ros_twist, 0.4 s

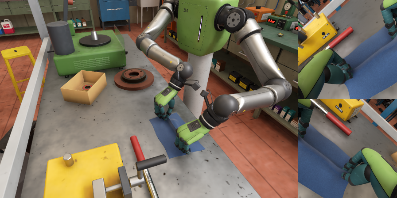R 488 244 21, 2 8 -100, 99 -14 1, 1, tips 15 36 125, 21 51 126, 4 52 125, -12 47 121, -28 49 110. L 533 407 21, -2 -8 -100, -92 40 -1, 0, tips 15 -38 126, 21 -53 126, 4 -51 126, -12 -47 122, -28 -49 109. Camera 915 716 581, -47 -66 -59, -81 59 -1

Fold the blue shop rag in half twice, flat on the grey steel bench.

right_twist: {linear: {x: -0.021, y: -0.005, z: 0.111}, angular: {x: 0.00, y: 0.00, z: 0.00}}
right_gripper: {position: 0.000}
right_thumb: {thumb_x: 0.000, thumb_y: 0.000, thumb_z: 0.000}
right_index: {index_x: 0.000, index_y: 0.000, index_z: 0.000}
right_middle: {middle_x: 0.000, middle_y: 0.000, middle_z: 0.000}
right_ring: {ring_x: 0.000, ring_y: 0.000, ring_z: 0.000}
right_little: {little_x: 0.000, little_y: 0.000, little_z: 0.000}
left_twist: {linear: {x: -0.019, y: -0.001, z: 0.110}, angular: {x: 0.00, y: 0.00, z: 0.00}}
left_gripper: {position: 0.000}
left_thumb: {thumb_x: 0.000, thumb_y: 0.000, thumb_z: 0.000}
left_index: {index_x: 0.000, index_y: 0.000, index_z: 0.000}
left_middle: {middle_x: 0.000, middle_y: 0.000, middle_z: 0.000}
left_ring: {ring_x: 0.000, ring_y: 0.000, ring_z: 0.000}
left_little: {little_x: 0.000, little_y: 0.000, little_z: 0.000}
